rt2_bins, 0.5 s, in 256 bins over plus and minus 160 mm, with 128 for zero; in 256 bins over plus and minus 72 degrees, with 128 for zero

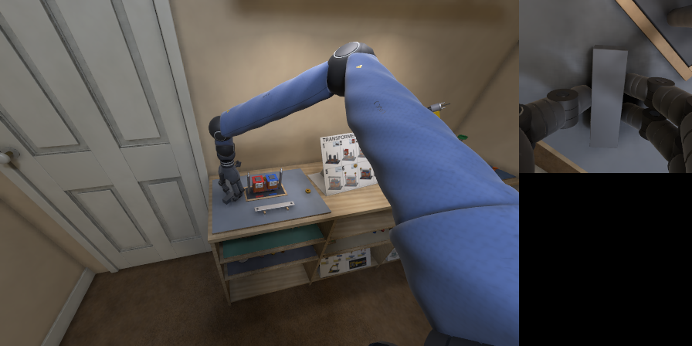R 791 -18 34, 0 0 -100, -75 -66 0, 24, tips 0 -22 175, 15 24 177, -15 24 178. Camera 143 -22 630, 79 -17 -59, -21 -98 0

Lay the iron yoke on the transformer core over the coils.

0 127 128 141 128 128 126 243 128 134 126 128 122 126 128 122 126
